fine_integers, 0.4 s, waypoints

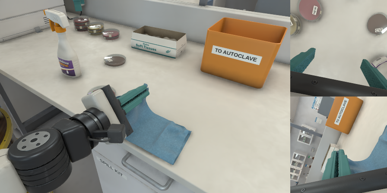R 806 -213 997, 70 71 -10, 36 -47 -81, 4. L 633 290 1098, 0 0 -100, 0 -100 0, 110. Camera 750 -605 1286, 13 78 -61, 99 -17 -1
80628,-21290,99658,-17827,1371,-10413,425,63269,28978,109780,-31406,-4,18,11000

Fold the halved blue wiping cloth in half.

85885,-26216,98658,-16154,6256,-6165,8,63253,28980,109784,-31414,-5,11,11000
